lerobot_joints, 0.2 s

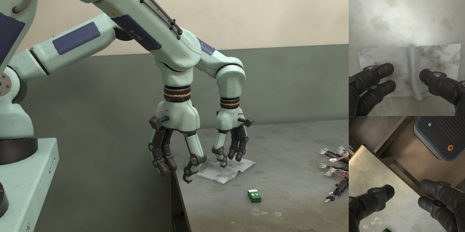R joints -11 31 11 110 -46 60 -104, 520 -90 173, -2 2 -100, -64 76 3, 39, tips 0 -32 177, 15 30 178, -15 30 178. L joints 7 58 12 71 -57 68 46, 725 228 43, 1 2 -100, -74 -67 -2, 39, tips 0 32 176, 15 -30 178, -15 -30 178. Torso joints 494. Camera 424 -954 606, 10 94 -32, 99 -11 -3
{"right_j1.pos": -10.7, "right_j2.pos": 31.0, "right_j3.pos": 11.4, "right_j4.pos": 109.8, "right_j5.pos": -46.1, "right_j6.pos": 60.5, "right_j7.pos": -104.1, "right_grip.pos": 25, "right_thumb_x.pos": 0.0, "right_thumb_y.pos": -31.5, "right_thumb_z.pos": 176.7, "right_index_x.pos": 15.2, "right_index_y.pos": 29.8, "right_index_z.pos": 177.8, "right_middle_x.pos": -15.2, "right_middle_y.pos": 29.8, "right_middle_z.pos": 177.8, "left_j1.pos": 6.6, "left_j2.pos": 57.6, "left_j3.pos": 12.5, "left_j4.pos": 70.9, "left_j5.pos": -56.8, "left_j6.pos": 67.7, "left_j7.pos": 45.9, "left_grip.pos": 26, "left_thumb_x.pos": 0.0, "left_thumb_y.pos": 31.6, "left_thumb_z.pos": 176.3, "left_index_x.pos": 15.2, "left_index_y.pos": -29.9, "left_index_z.pos": 177.8, "left_middle_x.pos": -15.2, "left_middle_y.pos": -29.7, "left_middle_z.pos": 177.8, "t1.pos": 493.6}

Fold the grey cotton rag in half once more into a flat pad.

{"right_j1.pos": -10.7, "right_j2.pos": 31.1, "right_j3.pos": 11.4, "right_j4.pos": 109.8, "right_j5.pos": -46.1, "right_j6.pos": 60.5, "right_j7.pos": -104.1, "right_grip.pos": 25, "right_thumb_x.pos": 0.0, "right_thumb_y.pos": -30.9, "right_thumb_z.pos": 176.6, "right_index_x.pos": 15.2, "right_index_y.pos": 29.2, "right_index_z.pos": 177.6, "right_middle_x.pos": -15.2, "right_middle_y.pos": 29.3, "right_middle_z.pos": 177.7, "left_j1.pos": 6.9, "left_j2.pos": 58.9, "left_j3.pos": 12.1, "left_j4.pos": 71.2, "left_j5.pos": -56.8, "left_j6.pos": 65.5, "left_j7.pos": 47.2, "left_grip.pos": 26, "left_thumb_x.pos": 0.0, "left_thumb_y.pos": 31.9, "left_thumb_z.pos": 176.0, "left_index_x.pos": 15.2, "left_index_y.pos": -29.6, "left_index_z.pos": 177.6, "left_middle_x.pos": -15.2, "left_middle_y.pos": -30.5, "left_middle_z.pos": 177.6, "t1.pos": 493.6}
